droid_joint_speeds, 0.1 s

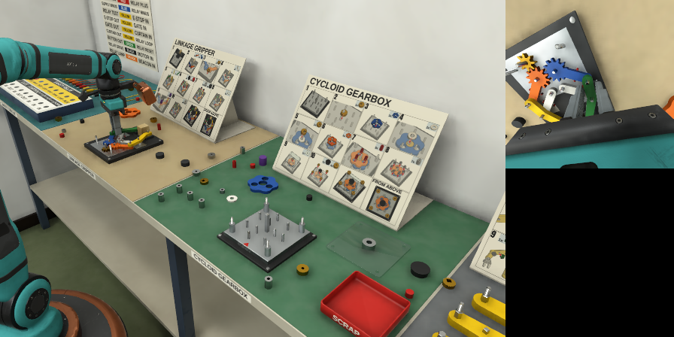R joints -9 -3 111 0 72 39, 606 90 887, 0 0 -100, 49 87 0, 22. Base. Camera -370 -927 1498, 77 39 -50, 45 -89 0

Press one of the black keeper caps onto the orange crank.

[0.00, -0.02, -0.07, 0.00, 0.09, 0.00, 0.80, 0.000, 0.000, 0.00]
